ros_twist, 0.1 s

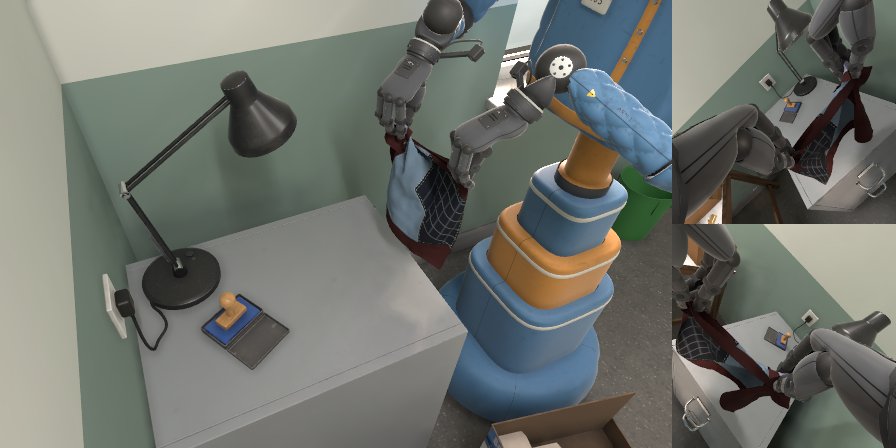R 491 -94 310, 3 1 -100, 94 33 4, 0, tips 16 37 124, 24 51 125, 6 49 125, -13 47 121. L 456 72 309, 4 0 -100, -99 17 -4, 0, tips 16 -37 125, 24 -49 125, 6 -49 125, -13 -48 121. Camera 939 585 824, -30 -65 -69, -91 41 1

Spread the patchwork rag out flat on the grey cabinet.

right_twist: {linear: {x: -0.157, y: 0.043, z: -0.002}, angular: {x: -0.02, y: -0.01, z: -0.30}}
right_gripper: {position: 0.000}
right_thumb: {thumb_x: 0.000, thumb_y: 0.000, thumb_z: 0.000}
right_index: {index_x: 0.000, index_y: 0.000, index_z: 0.000}
right_middle: {middle_x: 0.000, middle_y: 0.000, middle_z: 0.000}
right_ring: {ring_x: 0.000, ring_y: 0.000, ring_z: 0.000}
left_twist: {linear: {x: -0.101, y: 0.082, z: -0.008}, angular: {x: 0.00, y: 0.00, z: 0.00}}
left_gripper: {position: 0.000}
left_thumb: {thumb_x: 0.000, thumb_y: 0.000, thumb_z: 0.000}
left_index: {index_x: 0.000, index_y: 0.000, index_z: 0.000}
left_middle: {middle_x: 0.000, middle_y: 0.000, middle_z: 0.000}
left_ring: {ring_x: 0.000, ring_y: 0.000, ring_z: 0.000}
